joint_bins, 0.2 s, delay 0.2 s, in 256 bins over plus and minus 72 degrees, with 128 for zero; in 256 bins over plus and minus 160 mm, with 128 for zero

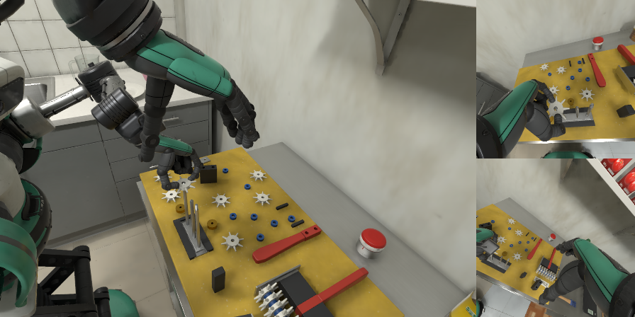R joints 17 130 37 92 -55 89 -155, 394 -302 434, 0 0 -100, 100 0 0, 96, tips 15 -12 123, 21 106 124, 4 106 125, -13 107 122, -28 104 102. L joints 117 11 -79 103 77 -95 116, 428 -124 198, -2 -35 -94, -95 -30 13, 15, tips 18 -26 107, 17 -66 108, 6 -45 65, -10 -43 57, -21 -41 52. Torso joints 215. Base. Camera 299 -564 613, 42 69 -59, 87 -49 6

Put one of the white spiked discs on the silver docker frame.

128 128 128 128 128 128 128 255 128 128 128 128 128 128 128 128 128 128 128 128 128 128 128 127 128 127 129 127 128 129 1 128 128 128 128 128 128 128 128 128 128 128 128 128 128 128 128 128 128 128
